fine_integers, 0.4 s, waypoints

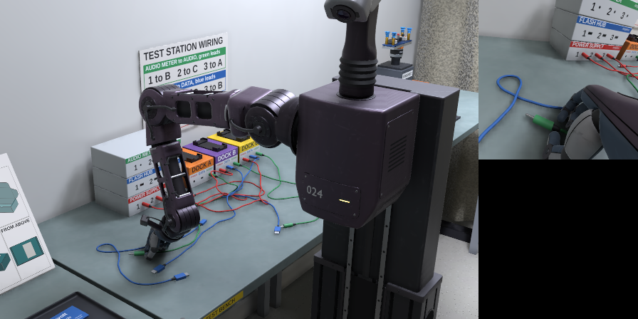R 94 -531 848, 34 -31 -89, -68 -74 0, 8, tips 15 25 90, 15 54 91, 5 36 62, -8 34 56, -18 33 50. Base. Camera 996 490 1642, -73 -58 -37, -63 78 1
9416,-53129,84768,27011,-10554,6514,769,1474,2489,9011,1462,5414,9117,525,3623,6213,-848,3383,5570,-1750,3287,4970,0,0,0

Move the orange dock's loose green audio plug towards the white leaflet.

9427,-53160,84733,27013,-10566,6502,10,1453,2856,9093,1588,4662,9195,522,3620,6219,-858,3389,5588,-1788,3288,5045,-5,-4,-2
